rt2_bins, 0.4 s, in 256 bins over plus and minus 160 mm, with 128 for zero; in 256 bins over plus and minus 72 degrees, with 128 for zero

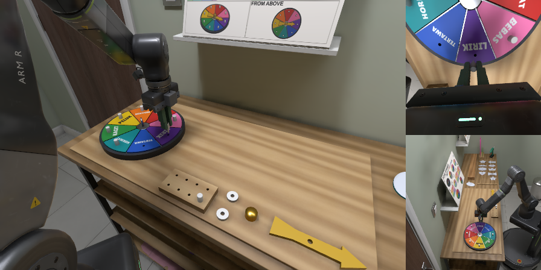R 341 388 86, 0 -1 -100, 82 57 -1, 12. Base. Camera 241 -153 444, 30 73 -61, 91 -41 -5

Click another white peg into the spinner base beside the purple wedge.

0 128 133 126 128 128 128 254 128 128 128
